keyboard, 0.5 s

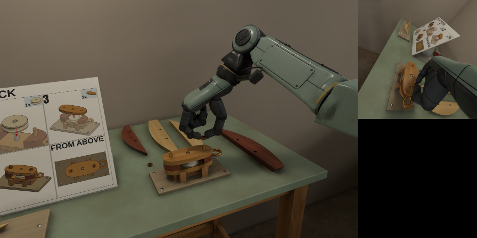R 45 279 568, 0 100 0, -100 0 3, 0, tips 22 42 129, 25 68 131, 8 53 78, -13 51 69. Base. Camera 378, -2 36 93, 100 6 0

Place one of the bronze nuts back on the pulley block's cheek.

> d2 f18 s1
